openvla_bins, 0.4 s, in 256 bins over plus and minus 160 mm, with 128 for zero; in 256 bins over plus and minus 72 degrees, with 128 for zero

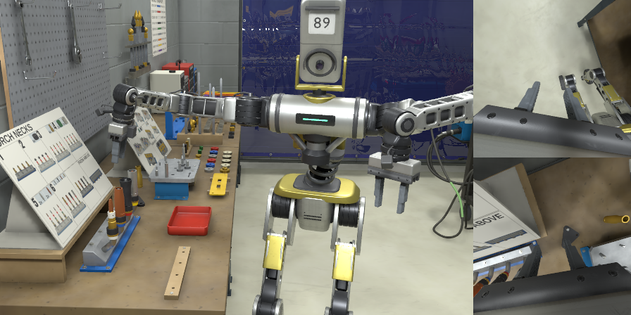R -386 -2 1506, -19 93 31, 12 -29 95, 45. L 376 117 1136, -1 96 29, -72 -21 66, 47. Base. Camera 618, 1 -96 -29

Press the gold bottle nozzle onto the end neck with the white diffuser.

132 124 203 127 124 119 103 128 128 128 128 128 128 110 128 128 128
